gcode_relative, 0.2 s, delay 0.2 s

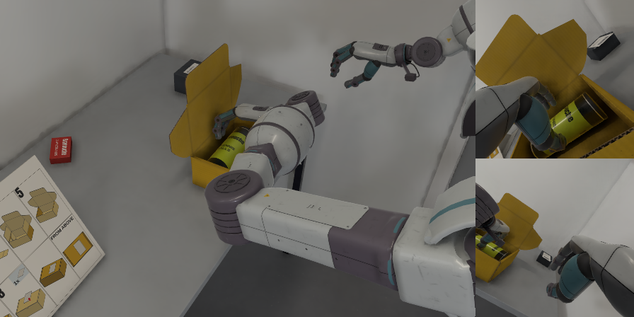R 514 -570 1025, 51 1 -86, 86 2 51, 31, tips 21 32 153, 30 84 155, 6 84 154. L 721 -286 890, 36 21 -91, -93 -1 -37, 73, tips 21 -11 153, 30 -104 155, 6 -105 154. Base. Camera 204 752 1810, 33 -69 -65, -88 -47 4

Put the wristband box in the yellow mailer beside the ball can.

T1 G91 G1 X0.0 Y0.0 Z0.0 A0.0 B0.0 C0.0 S31.2
T2 G91 G1 X-1.6 Y-0.1 Z13.4 A0.0 B-0.8 C-0.1 S72.8
